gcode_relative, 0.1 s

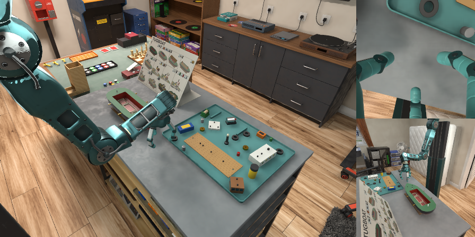R 472 -39 913, -1 0 -100, -50 -87 0, 73, tips 0 -45 153, 39 22 153, -39 22 153. Base. Camera -96 -458 1586, 68 39 -63, 49 -87 0

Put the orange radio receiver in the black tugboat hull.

G91 G1 X0.0 Y0.0 Z0.0 A0.0 B0.0 C0.0 S73.3
M100 (base) 0.0 0.0 -0.3
